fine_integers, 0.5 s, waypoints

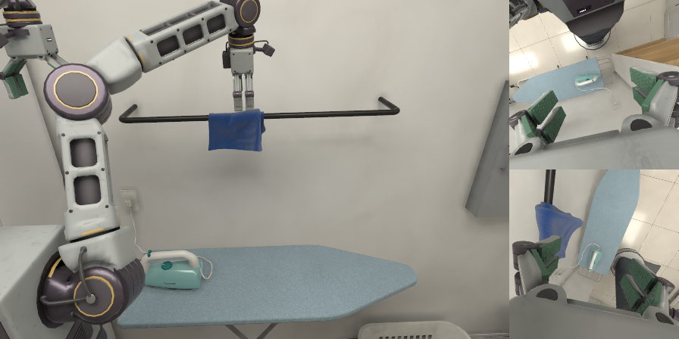R 485 -515 1604, 22 -1 -97, -97 0 -22, 105. L 345 -70 1660, 0 0 -100, 0 100 0, 112. Camera -396 -526 1825, 89 -1 -45, -3 -100 -2
48492,-51524,160354,-21043,21063,-2469,10549,34525,-6964,166000,-7,-31408,-22,11199

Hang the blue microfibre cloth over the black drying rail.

47781,-51542,160782,-21099,21123,-2383,10551,34567,-6981,165986,-9,-31415,-6,11200
